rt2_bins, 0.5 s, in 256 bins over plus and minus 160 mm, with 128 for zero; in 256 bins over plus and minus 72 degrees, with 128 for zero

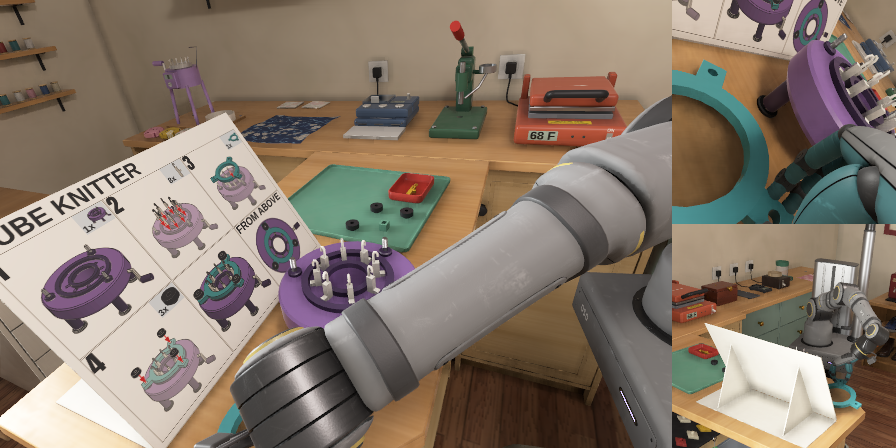R 509 224 46, -5 -1 -100, 20 -98 0, 17, tips 13 22 104, 17 52 105, 2 52 104. Base. Camera 419 448 425, 23 -82 -52, -97 -20 -11

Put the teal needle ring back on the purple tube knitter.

0 127 128 190 128 128 130 247 128 129 128 128 127 128 128 128 128 128 128 128
